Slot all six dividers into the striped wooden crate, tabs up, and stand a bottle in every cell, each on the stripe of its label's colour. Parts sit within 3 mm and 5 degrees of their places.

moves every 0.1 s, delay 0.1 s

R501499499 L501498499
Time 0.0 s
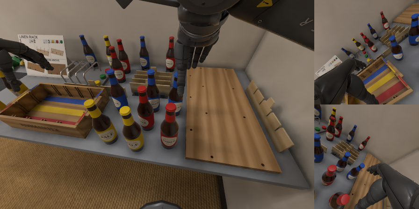C547 R515545316500600499522501598096t515488623i521606624m504606625r487607622l472604602e584523281 L401552333500600500478500403096t515512623i521394624m504394625r487393622l472396602e367555259 E513537

E510500
E535499
E568497
E599496
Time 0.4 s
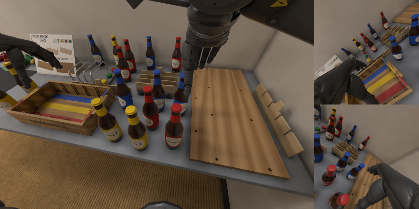C546 R521545315500600499529501596096t515488623i521606624m504606625r487607622l472604602e587523274 L409552340500600500470500405096t515512623i521394624m504394625r487393622l472396602e370555269 E518537

E617496
E617496
R500499498 E599496
L500499498 E565497
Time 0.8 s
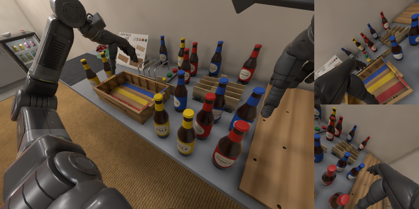C543 R559546295500600499569501572096t515488623i521606624m504606625r487607622l472604602e599524229 L470553369500600500430500429096t515512623i521394624m504394625r487393622l472396602e403556324 E545536

hold
hold
hold
hold
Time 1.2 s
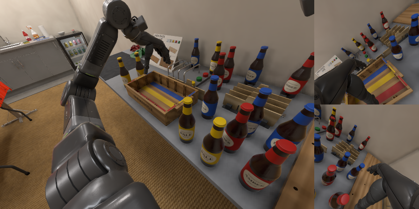C541 R569547285500600499580501560096t515488623i521606624m504606625r487607622l472604602e598525213 L494554372500600500419500441096t515512623i521394624m504394625r487393622l472396602e420557338 E554535

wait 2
L507502504t500499500i500501500m500502500r500502500l500501501
L515505509t500497501m500501500r500506500l500504502
L524509515500499500500t500487503i500507502m500504500r500507500l500504502
L530511519t500492501i500507501m500504500r500503500l500502501
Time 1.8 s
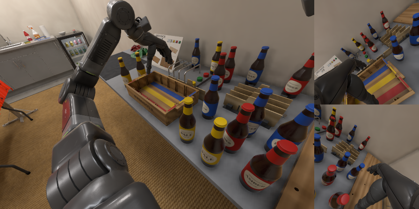C541 R569547284500600499580501559096t515488623i521606624m504606625r487607622l472604602e598525212 L496555373500600500419500441096t515511623i521395624m504395625r487394622l472396603e420554338 E554535

L533512522501498500500t500489500i500512501m500509500r500506500l500504502
L533512522501498499500t500492499i500511500m500512500r500511500l500505502
L534513522t500491499i500510499m500512500r500512500l500505502
L534514523t500489500i500510500m500512500r500512500l501506503
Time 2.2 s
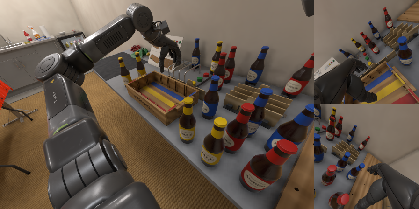C541 R569547284500600499580501559096t515488623i521606624m504606625r487607622l472604602e598525213 L509560382499600500420499440077t515498625i521408626m504404625r488404622l472402606e422532336 E554535

L534514523501499499500t500487500i500511500m500512500r500512500l501509503
L533513522501498499500t500487500i500512500m500512500r500512500l500514502
L531514519t500490500i500512500m500512500r500512500l500515501
L527515517500498499500t500491500i500512500m500512500r500512500l500512500
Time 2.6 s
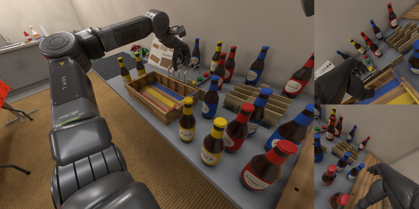C541 R569547284500600499580501559096t515488623i521606624m504606625r487607622l472604602e598525212 L520565390499600500421499439053t515486625i521419626m504417625r488418622l473411609e435521338 E554535

L523517515t500491500i500505500m500512500r500511500l500512500
L520520513t500498500i500506500m500505500r500505500l500505500
L515526509501500499500t500497500m500504500r500503500l500505500
L509529506t500497499i500504499l500503500
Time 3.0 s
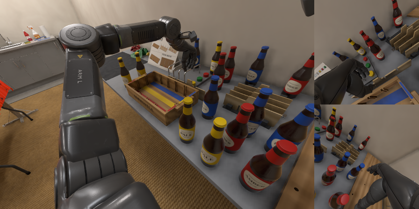C541 R569547284500600499580501559096t515488623i521606624m504606625r487607622l472604602e598524212 L532573398499600499422499437027t515474625i521432626m504433625r488433622l472429609e446520341 E554535

L504525503t501488497i500506498m500504499
L502517501t500499500i500501500m500501500l500502500
L501508499t500494499i500503500m500502499
Lt499504501i500497501m500499500
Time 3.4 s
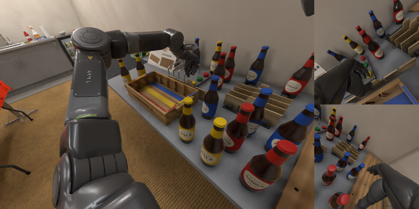C541 R569547284500600499580501559096t515488623i521606624m504606625r487607622l472604602e598524212 L534583400500600500422500437017t516468623i521437624m504435625r488434622l472431609e450523343 E554535

hold
Lt500504501
hold
hold
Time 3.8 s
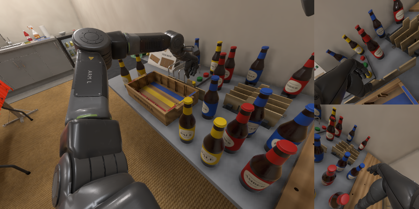C541 R569547284500600499580501559096t515488623i521606624m504606625r487607622l472604602e598524212 L534585400500600500422500437022t515471624i521435625m504435625r488434622l472432609e450523343 E554535

hold
L499497497
hold
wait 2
L500502498r500501500l500501500
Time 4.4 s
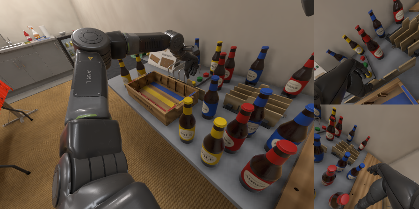C541 R569547284500600499580501559096t515488623i521606624m504606625r487607622l472604602e598525212 L534584400500600500422500437022t515472624i521435625m504435625r488434622l472432609e449523343 E554535

L500506499t500499500i500501500m500501500r500502500l500502500
L500510499t500495499i500502499
L500513499t500498500i500502500r500502500l500502500
L500514499t500496499i500502500
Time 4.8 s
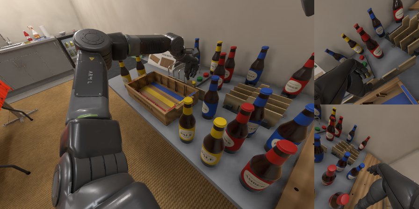C541 R569547284500600499580501559096t515488623i521606624m504606625r487607622l472604602e598525212 L534587400500600500422500437020t515470624i521436625m504435625r488436622l472434609e450524344 E554535

L499514499t501491497i500505499m500502499
L499512499t500501500i500499500m500499500
L499508498t500495499i500503499m500501500
Lt499505502i500498501m500500501
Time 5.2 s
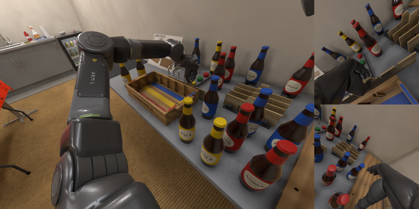C541 R569547284500600499580501559096t515488623i521606624m504606625r487607622l472604602e598524212 L534593400500600500422500437013t516465623i521438625m504436624r488437622l472435609e450525344 E554535

L500500498t500499500i500501500
Lt501492498i500505499m500502499
Lt500503501i500499500m500501500
hold
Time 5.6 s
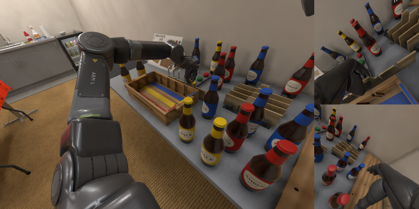C541 R569547284500600499580501559096t515488623i521606624m504606625r487607622l472604602e598524212 L534594400500600500422500437008t516462622i521441624m504437625r488437622l472435609e450526345 E554535

L499498499t499506502i500497501m500499501r500502500l500502500
L498499500t500494498i500503499m500501499
Lt500498500i500501500m500502500r500502500l500502500
Lt500496500i500504500m500505500r500505500l500505500
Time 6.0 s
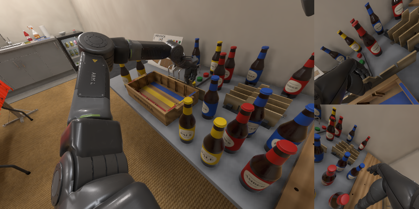C541 R569547284500600499580501559096t515488623i521606624m504606625r487607622l472604602e598524212 L534594400500600500422500437014t515467624i521439625m504437625r488438622l472436609e450526345 E554535

Li500502501m500504501r500505500l500506500
Lt500498500i500503500m500505500r500505500l501506500
Lt500497500i500504500m500505500r500505500l501506500
Lt500497500i500505500m500505500r500505500l500505500
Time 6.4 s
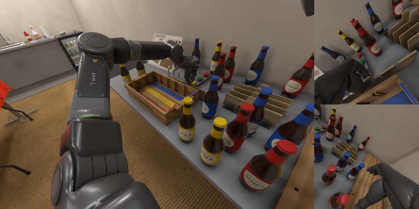C541 R569547284500600499580501559096t515488623i521606624m504606625r487607622l472604602e598524212 L534594400500600500422500437005t515463624i521442625m504443625r488444622l472443609e450526345 E554535

Lm500503500r500505500
Lt500499500m500501500l500502500
Lt501488496i500505498m500503498r500503500l500502500
Lt503477490i499510495m500506496
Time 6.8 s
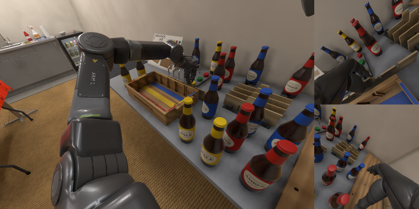C541 R569547284500600499580501559096t515488623i521606624m504606625r487607622l472604602e598524212 L534594400500600500422500437003t515463625i521445626m504445626r488449622l472447609e450526345 E554535

Lt504470485i499514493m501508495
Lt503473487m501509496
Li499517493
Lt502476489
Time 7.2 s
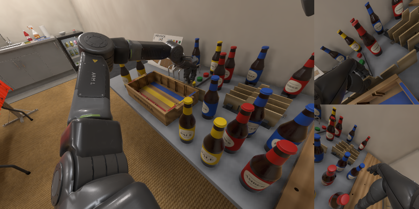C541 R569547284500600499580501559096t515488623i521606624m504606625r487607622l472604602e598524212 L534594400500600500422500437000t516458623i522444625m505444626r488451622l472449609e450526344 E554535

Lm500511495
hold
hold
L499491499
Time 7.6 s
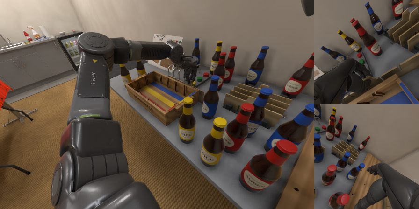C541 R569547284500600499580501559096t515488623i521606624m504606625r487607622l472604602e598524212 L534594400500600500422500437000t516459623i525446625m504445626r488451622l472449609e450526345 E554535

L499482499t503474488
L500472499
L500466498
L500463498
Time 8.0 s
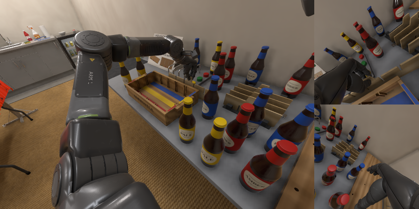C541 R569547284500600499580501559096t515488623i521606624m504606625r487607622l472604602e598524212 L534587401500600500422500437000t515459624i525446625m504444626r488451622l472449609e449525344 E554535

L500463498
L499463499
L496465500
L485471504t504475488i495516492m501511494
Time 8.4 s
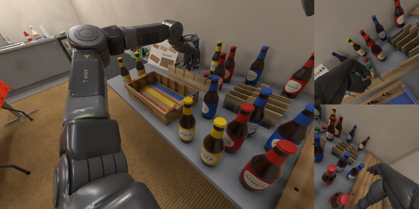C541 R569547284500600499580501559096t515488623i521606624m504606625r487607622l472604602e598524212 L534573401500600500422500437000t515459624i525446625m504444626r488451622l472449609e449521342 E554535

L471479508
L460488511
L456495510
L455499505
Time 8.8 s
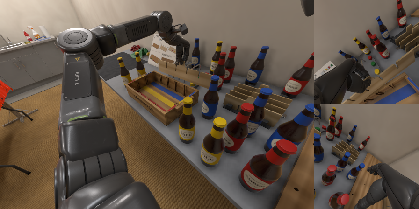C541 R569547284500600499580501559096t515488623i521606624m504606625r487607622l472604602e598525212 L522567404500600500422500437000t515459623i519445625m505446625r488451622l472449609e443522341 E554535

L456500499
L456500495
L458501494
L466501494
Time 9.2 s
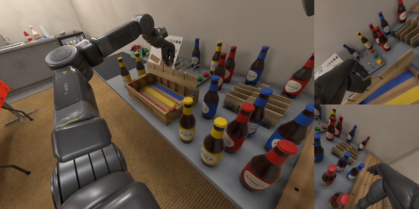C541 R569547284500600499580501559096t515488623i521606624m504606625r487607622l472604602e598525212 L505567405501600500422501437000t515459623i519445625m505446625r488451622l472449609e429531339 E554535

L476500495
L487498496
hold
hold
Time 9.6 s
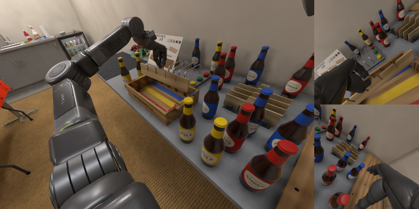C541 R569547284500600499580501559096t515488623i521606624m504606625r487607622l472604602e598525212 L496568404501600500422500437000t515459623i519445625m505446625r488451622l472449609e422541338 E554535

hold
hold
L499502498502502498500
L499506497503505495500
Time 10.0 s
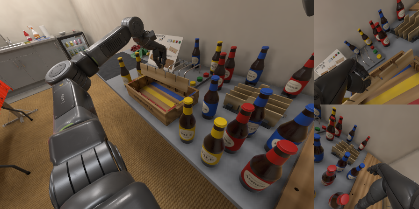C541 R569547284500600499580501559096t515488623i521606624m504606625r487607622l472604602e598525212 L496568404500600500422500437000t515459623i519445625m505446625r488451622l472449609e422541338 E554535

L500508497504507493500
L500507497504507493500
L500504497503504495500
hold
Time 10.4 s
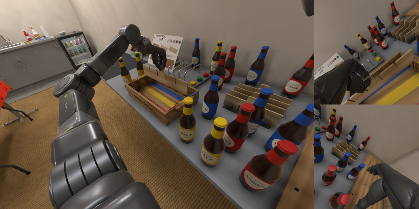C541 R569547284500600499580501559096t515488623i521606624m504606625r487607622l472604602e598525212 L497571403509599505418510444000t515459623i519445625m505446625r488451622l472449609e420552338 E554535

hold
hold
hold
Lt503476489
hold
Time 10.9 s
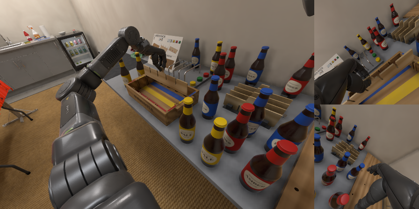C541 R569547284500600499580501559096t515488623i521606624m504606625r487607622l472604602e598525212 L497571403510599505417511445000t515459623i519445625m505446625r488451622l472449609e420555338 E554535

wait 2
L500499499501501500500
L499499499501501499500
L499501499
L499502499
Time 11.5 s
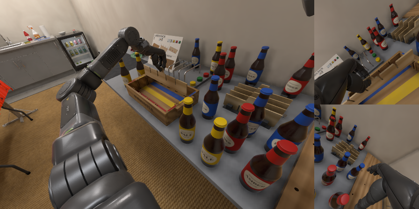C541 R569547284500600499580501559096t515488623i521606624m504606625r487607622l472604602e598525212 L496572403511599506417512445000t515459623i519445625m505446625r488451622l472449609e420556338 E554535

L500504498
L500504498
L500504498
L500504499
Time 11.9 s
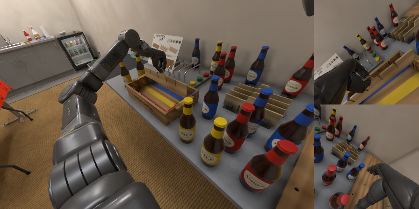C541 R569547284500600499580501559096t515488623i521606624m504606625r487607622l472604602e598525212 L496574403511599506417512445000t515459623i519445625m505446625r488451622l472449609e420558338 E554535

L500503499
L499502498t502476489
L499500498
hold
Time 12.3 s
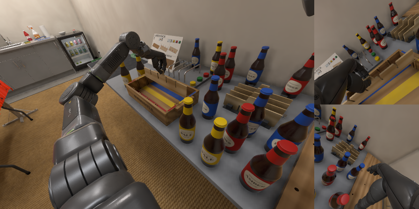C541 R569547284500600499580501559096t515488623i521606624m504606625r487607622l472604602e598525212 L496576403511599506417512445000t515459623i519445625m505446625r488451622l472449609e420560338 E554535

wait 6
L500501499
L500504499
L500508498
L500510498
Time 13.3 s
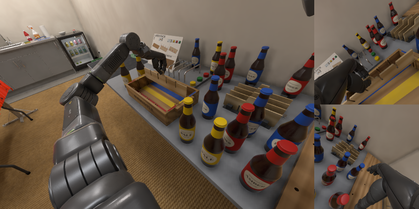C541 R569547284500600499580501559096t515488623i521606624m504606625r487607622l472604602e598525212 L496577403511599506417512445000t515459623i519445625m505446625r488451622l472449609e420561338 E554535

L500512499
L500512498
L500512498
L500511498t501476489i501518492
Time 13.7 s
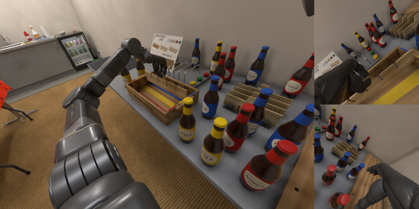C541 R569547284500600499580501559096t515488623i521606624m504606625r487607622l472604602e598525212 L497582403511599506417512445000t515459623i519445625m505446625r488451622l472449609e420565337 E554535

L500512499
L500512499
L500513498i496514494m500509496
L500512498
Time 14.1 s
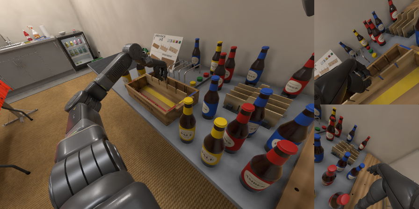C541 R569547284500600499580501559096t515488623i521606624m504606625r487607622l472604602e598525212 L497587403511599506417512445000t516460624i525445625m505446625r488451622l472449609e420569336 E554535

L500508498
L500505498i498516492
L500503499
L500503499
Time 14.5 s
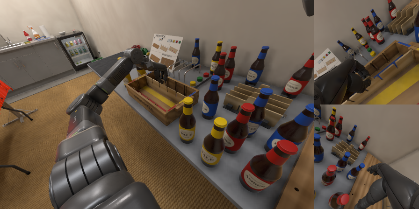C541 R569547284500600499580501559096t515488623i521606624m504606625r487607622l472604602e598525212 L497592403511599506417512445000t515459623i521445625m505446626r488451622l472449609e420572336 E554535

L500504499500501500500
L500505499
L500506499
hold
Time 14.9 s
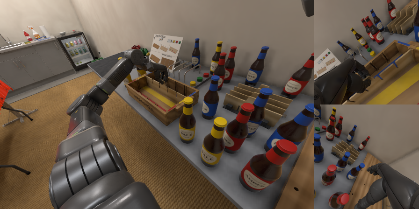C541 R569547284500600499580501559096t515488623i521606624m504606625r487607622l472604602e598525213 L497592404511599506417513446000t515459623i522445625m505446625r488451622l472449609e420572336 E554535

hold
L500506499t503477489i498517493m500509495
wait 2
Lt503477490i500518492
hold
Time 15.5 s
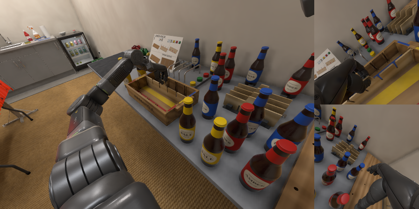C541 R569547285500600499580501559096t515488623i521606624m504606625r487607622l472604602e598525213 L497592404512599507417513446000t515459623i519445625m504446625r488451622l472449609e420573336 E554535

L500504499
L500502498i498517493m500508496
L500500498t501487495i498509496m500505498
Lt500499500i499501500m500501500
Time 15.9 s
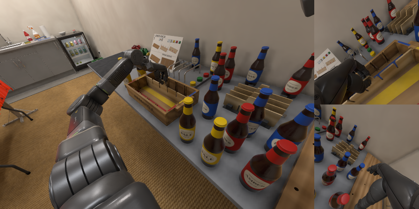C541 R569547284500600499580501559096t515488623i521606624m504606625r487607622l472604602e598525213 L497592404511599506417513446000t516459623i523445625m504446625r488451622l472449609e420572336 E554535

L500499498t500501500i500499500m501499500r500499500l500499500
Lt500501500i500499500m501498500r500498500l500498500
Lt500501499i500498499m500498499r500497500l500497500
L500499499t500502499i500498499m500497499r500496500l500496500
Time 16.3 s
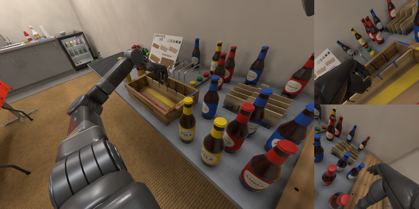C541 R569547284500600499580501559096t515488623i521606624m504606625r487607622l472604602e598525212 L497592403511599506417512446003t515462624i522443626m504444626r488450622l472448609e420572336 E554535

Lt500503500i500497500m500497500
hold
Lt500506500i500495500m500494500r500492500l501494500
Lt500507501i499495500m500494500r500490500l500492500
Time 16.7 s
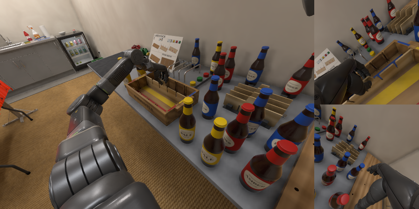C541 R569547284500600499580501559096t515488623i521606624m504606625r487607622l472604602e598525212 L497592403511599506417512446009t515464623i522440625m504441625r488446622l472444609e420572336 E554535

Lr500490500
Lm500497500r500494500l500493500
L500498498m500499500r500497500l500495500
L500496498t500501500
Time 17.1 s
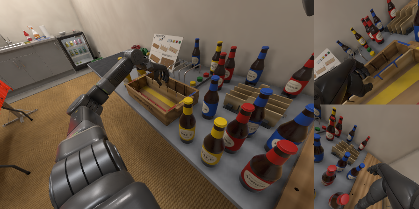C541 R569547284500600499580501559096t515488623i521606624m504606625r487607622l472604602e598525212 L497592403511599506417512446020t515471624i521435625m504435625r488435622l472436609e420572336 E554535

L500491498
L500483499
L500474499
L500467498
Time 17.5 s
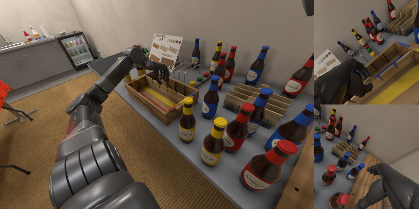C541 R569547284500600499580501559096t515488623i521606624m504606625r487607622l472604602e598525212 L497589403511599506417512446021t515471624i521435625m504435625r488434622l472432609e420570336 E554535

L500469498
L499481498
hold
hold
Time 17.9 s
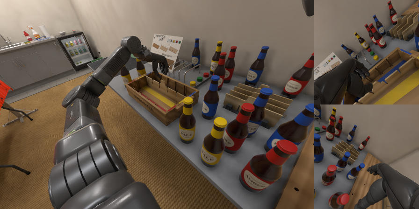C541 R569547284500600499580501559096t515488623i521606624m504606625r487607622l472604602e598525212 L497580403511599506417512446022t515471624i521435625m504435625r488434622l472432609e420563338 E554535

hold
hold
R499495498e498494499 L500494498
R499488497e495484496 L499487498e499491499
R498480497501500499500e493475493 L499479498501500499500e498482499
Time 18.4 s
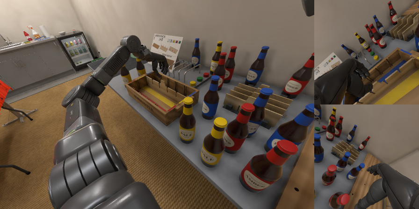C541 R569547284500600499580501559096t515488623i521606624m504606625r487607622l472604602e598524212 L497579403511599506417512446022t515471624i521435625m504435625r488434622l472432609e420563338 E554535

R498474497e492471493 L499474498e497474498
R499471498e491469493 L499471498e495461497
R500473498e492469493 L499471499e494457497
R501475498e492471494 L499474499e497468498
